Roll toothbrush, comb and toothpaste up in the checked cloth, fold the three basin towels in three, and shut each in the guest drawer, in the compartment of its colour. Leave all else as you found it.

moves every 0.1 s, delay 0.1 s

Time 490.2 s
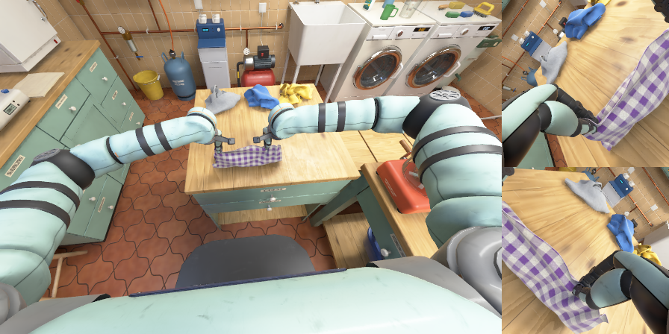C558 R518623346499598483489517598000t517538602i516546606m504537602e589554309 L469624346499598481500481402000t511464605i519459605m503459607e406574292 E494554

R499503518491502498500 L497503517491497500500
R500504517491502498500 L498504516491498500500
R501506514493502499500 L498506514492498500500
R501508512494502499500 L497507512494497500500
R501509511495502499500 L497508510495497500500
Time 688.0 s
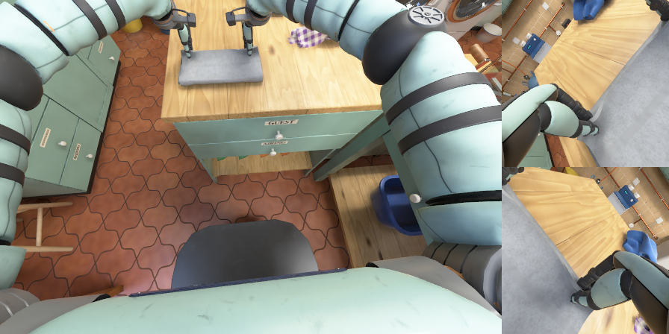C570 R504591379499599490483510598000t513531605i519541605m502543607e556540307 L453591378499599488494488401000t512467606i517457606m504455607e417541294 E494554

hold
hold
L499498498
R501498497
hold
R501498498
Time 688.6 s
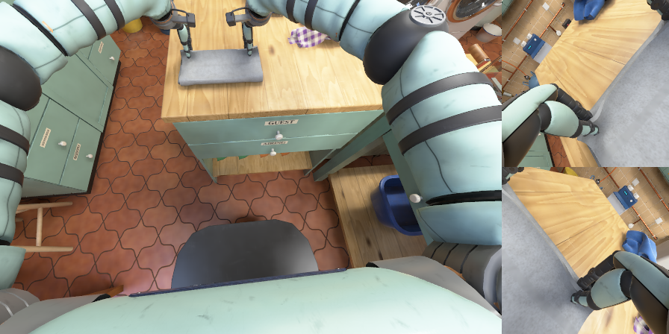C570 R504591378499599490483510598000t513531605i519541605m502543607e557540307 L453591378499599488494488401000t512467606i517457606m504455607e417541294 E494554

hold
Li499515493
R500497500t501517494i498491496m502494496 L500497500t502482493i499510495m500506496
R500497501501500500500t501510497i499497498m502498497 L500497501501500501500t501491497i500504498m500504498
R501497501502500501500t500499499i499510501m501506499 L500497502502500501500t500503499i501494500m500496499
R501497502502500501500t499504499i499503500m500501499 L500497503502500500500t501500499i501499500m500501499
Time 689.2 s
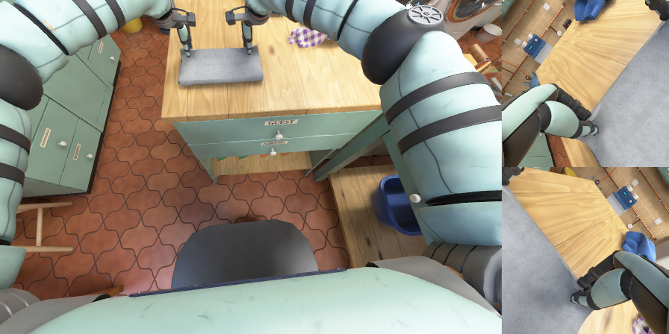C570 R504591379499600491483509598000t513531605i519543606m503544606e556540307 L453591379498599489494489401000t512467606i517455606m504454606e417541294 E494554

R500497502t499498499i498507499m500506499 L501497503t500505498i501494499m500495498
R500496501502500500500t499499499i499503499m500503499 L501497502502501500500t500502498i500499499m500499499
R501494500t499492499i499509499m500508499 L500494500t500508499i500493499m500494500
R501492498t500488500i500511500m500511500 L500491499t500511500i500490500m500490500
R501488496502500501500t500488500i500510500m500511500 L500488497502500500500t500512501i500488501m500488501
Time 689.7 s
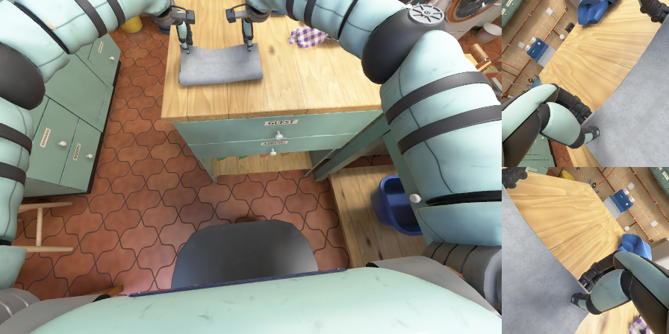C570 R504589381499600493483506598011t512528604i517552605m503552605e556540307 L453589381498600492494492401010t513472604i518450605m504450605e418541294 E494554

R501485495504500501500 L501485496504500500500m500491500
R501483495504500501500m500503500 L501483495504500499500i500496500
R501484495504500501500e505491500 L501485495504500499500t500501500
R501490496e502494500 L500491497
hold
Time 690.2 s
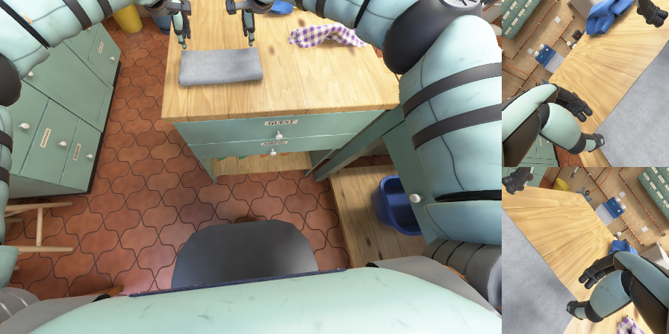C570 R504582380497600500483499599030t512518604i517560605m503561605e561535307 L453582380499600499494499400030t513482604i518440605m504439605e414538293 E494554

hold
R500498499
R500498498t500496500i500504500m500504500 L500497497501500500500t500501500i500499500m500499500
R502500493500502500500 L497493488503501500500e488495495
R503503488500504500500 L493489479504502500500t500503500i500498500m500498500
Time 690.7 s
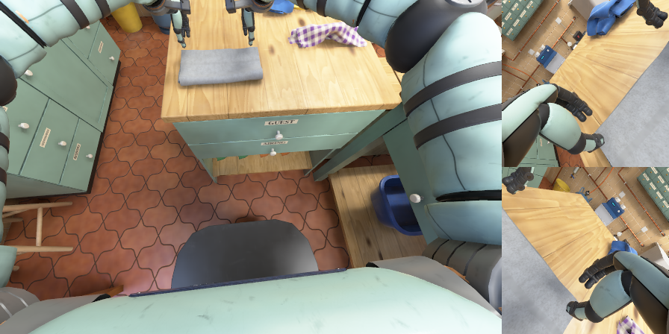C570 R504582379497600500484500599033t512516604i517562605m503562605e561534306 L453581379499600500493500400030t513482604i518439605m504439605e413537292 E494554

R502504487500504500500t500495500i500505500m500505500 L491485476505502500500i500498500
R503504487500505500500t500497500i500503500m500503500 L492484476506502499500t500503500i500497500m500498500
R503505486500505500500t500493500i500507500m500507500 L492486477505502499500m500498500
R503504487500504500500t500498500i500502500m500502500 L492487478505502499500t500502500i500497500m500497500
R503505488500504500500t500493500i500507500m500507500 L492487479505502499500t500502500
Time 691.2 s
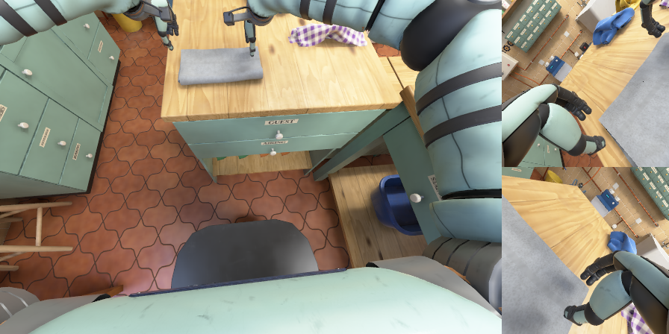C570 R505585373497600501493499600046t512510604i517569605m503569605e566533306 L448574367500599511490511401036t512485604i518436605m504436605e398532284 E494554

R502505488500504500500t501494500i500506500m500506500 L492487480504502500500
R502505492 L495491487502502500500
R501506496 L499496495501501500500
R501507498
R501507499 L501499500
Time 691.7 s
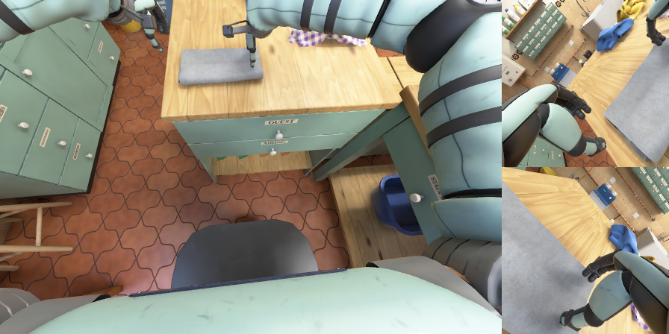C570 R505589369497600501497499600059t513504604i517575605m503576605e569534306 L445571361501599516487516402040t512487604i518434605m504434605e390530278 E494554

R500506498
R501505498
R509502498
R517499499
R521499502e512498498
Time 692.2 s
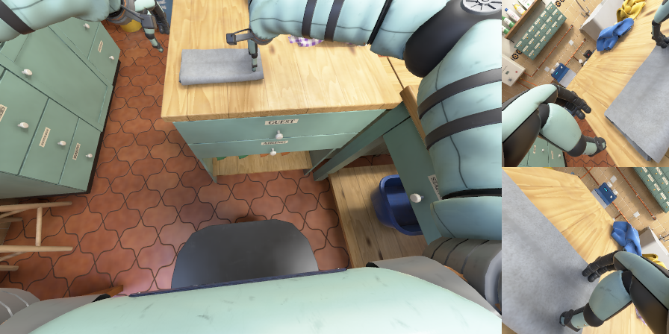C570 R508592369497600501497499600059t513504604i517575605m503576605e570536306 L445571361501599516487516402040t512487604i518434605m504434605e390530278 E494554

R522499503t499499500
R521499502t499499501
R520499501
R521499501m500500501
R519500501
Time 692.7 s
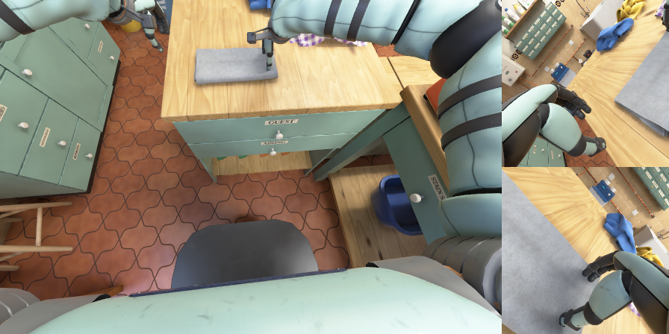C570 R519592370497600501497499600060t513503605i517575605m503576605e578535304 L445571362501599516487516402040t512487604i518434605m504434605e390530278 E494554

R511500500
hold
R501500499t499499500i501500501
hold
R503499499t498499499
R514499499t499501500i500497500m500499500
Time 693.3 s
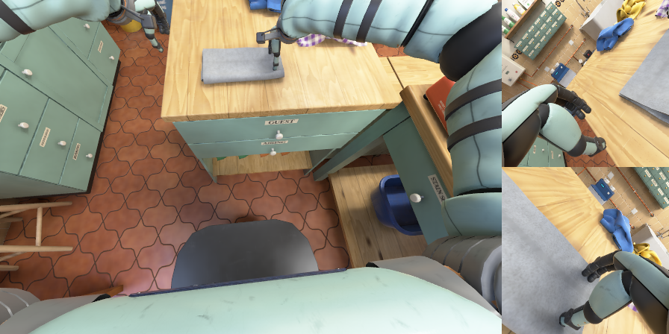C570 R523592370497600501497499600059t513503605i518575606m504575606e582535303 L445571362501599516487516402040t512487604i518434605m504434605e390531278 E494554

R526500500t500507500i499493500m500497499
R532500502t501514500i499489499m500494499
R533500502t500511499i499492499
R533500502t500507499i500494499m500496500
R532500503t499503499i500495500m500495500
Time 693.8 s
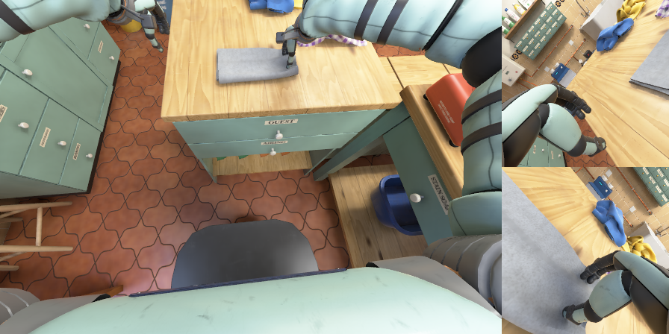C570 R535593371497600501497499600043t514512605i517567605m504570605e591535299 L445571362501599516487516402040t512487604i518434605m504434605e390531278 E494554

R533500502m500495500
R533499502t499500500m500496500
R533499502i500498500m500497500e512498492
R533500502
R533499501m500498500
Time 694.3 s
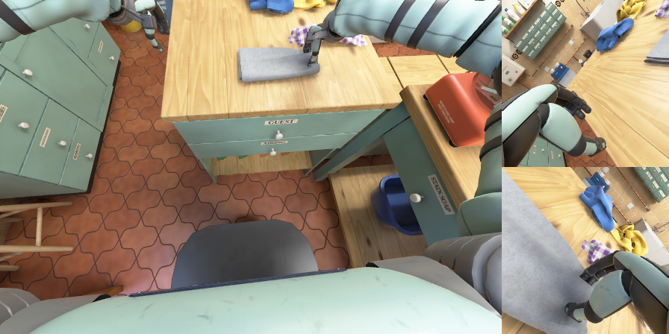C570 R553593373497600501497499600036t514515604i518562605m504564605e600535294 L445571362501599516487516402040t512487604i518434605m504434605e390531278 E494554

R533499500i500499500
R532499500
R531498500
R532498500
R532498501
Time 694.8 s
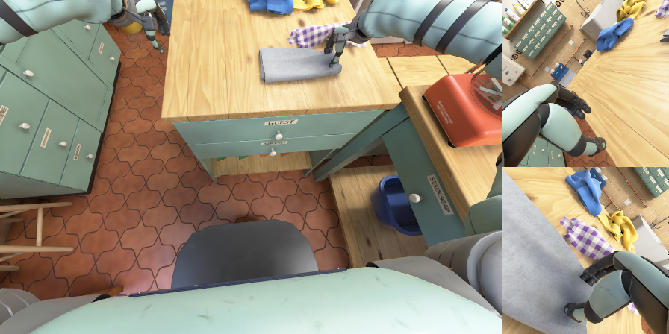C570 R570593373497600501497499600035t514514604i518561605m504562605e607535288 L445571362501599516487516402040t512487604i518434605m504434605e390531278 E494554

R531498501
R530499500t499500500
R531498500
R529498501
R518498501
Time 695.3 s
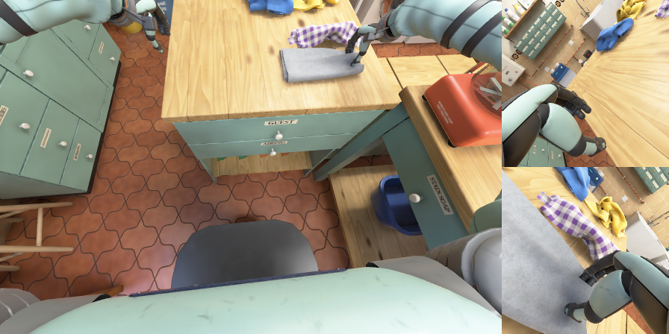C570 R588593374497600501497499600035t513514604i518561605m504562605e612536284 L445571362501599516487516402040t512487604i518434605m504434605e390531278 E494554

hold
hold
hold
hold
hold
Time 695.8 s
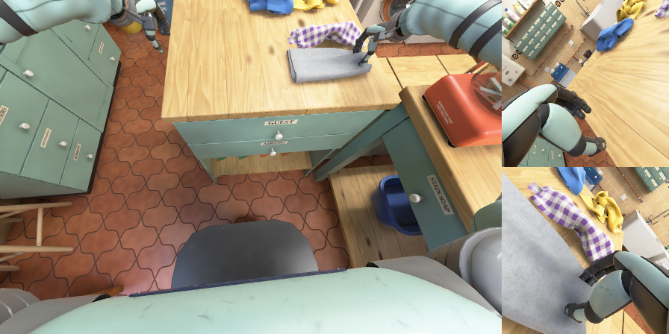C570 R592593374497600501497499600035t513514604i518561605m504562605e613536283 L445571362501599516487516402040t512487604i518434605m504434605e390531278 E494554

R499499499
R498499499
hold
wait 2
R499492498
R497484498
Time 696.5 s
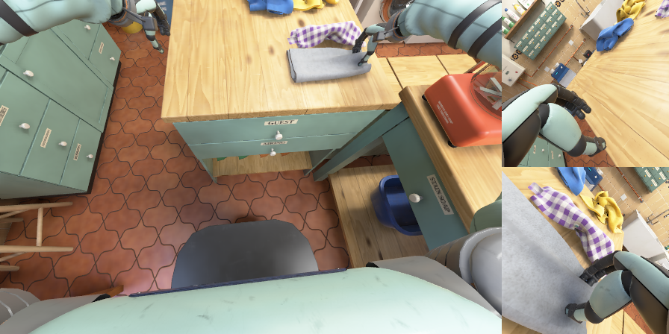C570 R592593374497600501497499600035t513514604i518561605m504562605e613536283 L445571362501599516487516402040t512487604i518434605m504434605e390531278 E494554

R487477497502500500500
R476473496505500500500t500499500i500504500m500504501
R471472496506500501500t500493500i500510500m500509501e498487500
R470472495506500501500t500489500i500514500m500513500
R470473494506500501500
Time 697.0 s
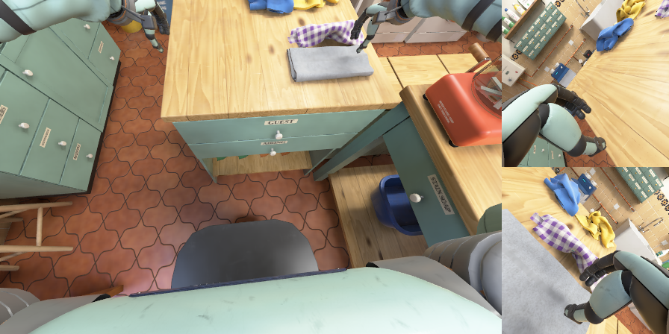C570 R582579373496600508497492600043t513511604i518567605m504568605e613530281 L445571362501599516487516402040t512487604i518434605m504434605e390530278 E494554

R473474494505500501500m500506500
R484484495503500500500
hold
hold
hold
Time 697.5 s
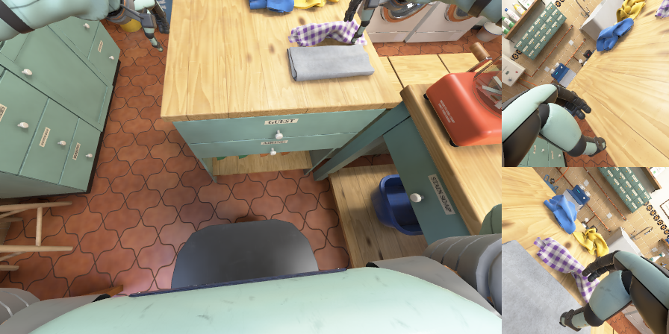C570 R573571371496599514497486599060t513503604i518575605m504576605e613526281 L445570361501599516487516402040t512487604i518434605m504434605e390530278 E494554

hold
R486495494498499500500t500502500i500498500m500497500 L515496499498503500500
R472492489497498500500t500506500i500497500m500499500 L531493500495506501500
R468492487496497499500t500504500m500498500 L535493501494507501500
R468492485495497499500t500506500i500495500m500495500 L535493502495507501500
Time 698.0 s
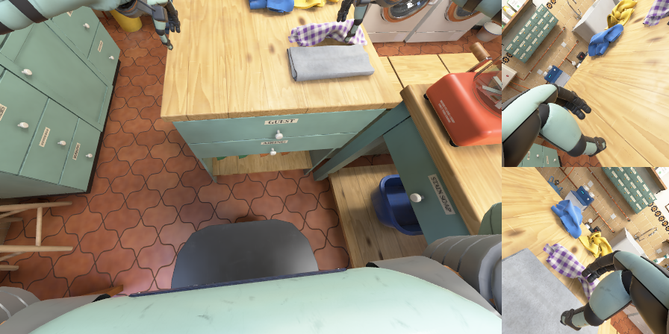C570 R565570369496599511495489599055t513506604i518574605m504574605e611525282 L454569362501599511481511402040t512487604i518434605m504434605e394530281 E494554

R467491485495497500500i500495500 L536493502495507501500e529495518
R466491487495497500500t500505500i500495500m500495500 L537493501495508501500e531495518
R467492488496497499500i500495500m500495500 L536492502495508501500
R469493489496497499500t500504500i500497500m500498500 L533493503495507501500
R481494493t500501500m500498500 L520494502
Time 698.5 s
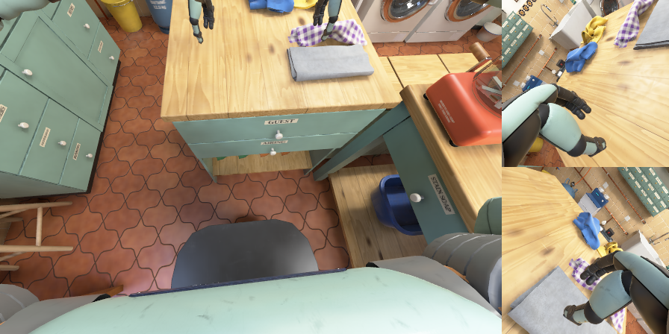C570 R547566362497600502489498599043t513512604i518567605m504568606e604522288 L474566364499600500467500406040t512487604i518434605m504434605e410527291 E494554

Rt500504500i500497500m500498500 L506497499500501500500
R499498498t501510499i500493499m500496499
Rt500499500i501500500m500499500
Rt500497500i500502500
hold
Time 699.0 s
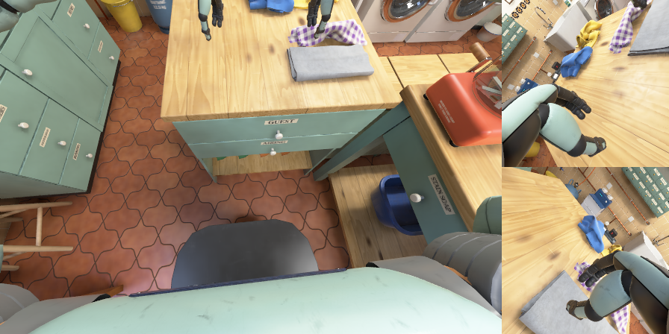C570 R544565361497600501488499599034t513517604i518563605m504565605e602521290 L478565364498600499465499406040t512487604i518434605m504434605e415527292 E494554

hold
L499499499
hold
L499498499
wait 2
B502500500
B510500500
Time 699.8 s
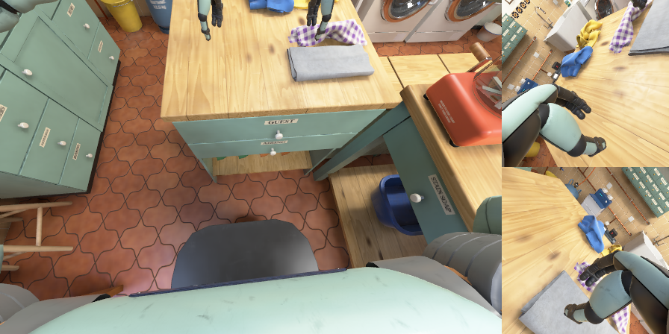C570 R544565361497600501488499599040t513513604i518565605m504566605e602521290 L478565364498600499465499406040t512487604i518434605m504434605e415527292 E494554

B521500501
B532500501
B541500501
B547500501
B551500501
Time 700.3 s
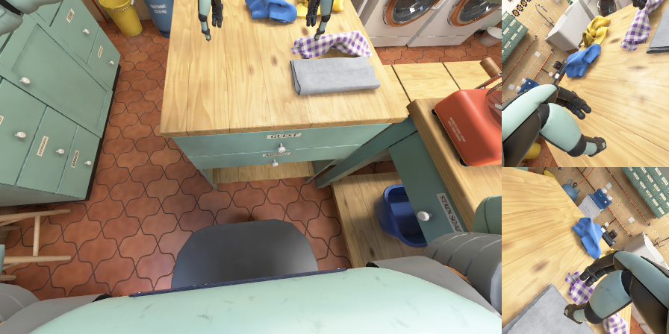C570 R544566362497600500488499599040t513513604i518565605m504566605e602522288 L477566365498600499465498406040t512487604i518434605m504434605e415527290 E494554

B552500501
B551500501
B548500501
B542499501
B534499501
